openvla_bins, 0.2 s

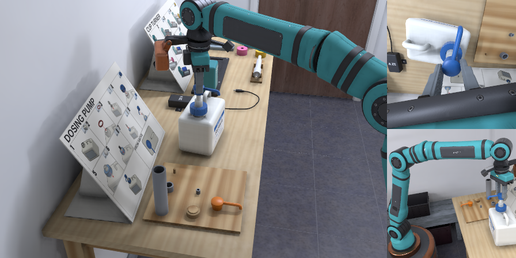R 15 -129 1213, 0 82 57, 11 57 -82, 32. Camera 815, -1 -82 -57

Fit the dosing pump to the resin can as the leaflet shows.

128 127 127 128 128 128 51
